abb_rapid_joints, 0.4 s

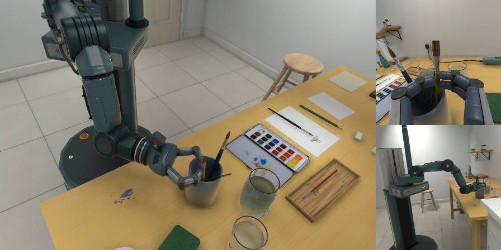R joints -15 -23 74 83 138 73 -65, 529 477 134, 22 98 1, 96 -22 -17, 3, tips 0 -10 108, 10 7 109, -10 7 109. Torso joints 630. Camera 879 453 582, -74 -5 -67, -15 99 9
MoveAbsJ [-14.8,-22.9,74.2,82.6,138.2,73.1,-64.9], vmax, fine, tool0;
g_MoveTo 3.1;
Set_thumb [0.0,-10.2,107.8];
Set_index [9.7,7.2,108.7];
Set_middle [-9.7,7.4,108.9];
Set_torso [629.6];

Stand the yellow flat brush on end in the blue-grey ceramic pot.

g_MoveTo 10.1;
Set_thumb [0.0,-14.4,108.1];
Set_index [9.7,11.3,108.9];
Set_middle [-9.7,11.6,109.1];
